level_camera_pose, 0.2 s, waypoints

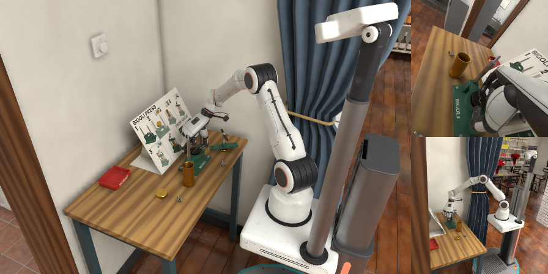R -54 965 1314, 0 100 -3, -88 -2 -48, 25, tips 23 35 156, 23 101 158, 9 62 101, -14 57 90, -30 56 81. Base. Camera 1889, 0 55 83, 100 0 0
R487741579500600497412498452025t500500500i500500500m500500500r500500500l500500500 B500500500

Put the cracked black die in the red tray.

R487740579500600497412498452010t502518494i504481492m500500496r500500496l501501496
